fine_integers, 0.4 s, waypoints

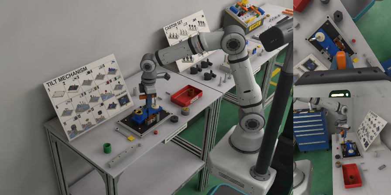R 485 230 139, 0 0 -100, -79 61 0, 17. Camera -320 1263 1081, 51 -64 -57, -78 -62 0
48544,23016,13888,-13789,28189,17,1722

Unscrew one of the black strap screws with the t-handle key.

48746,23052,13875,-25351,18552,15,0
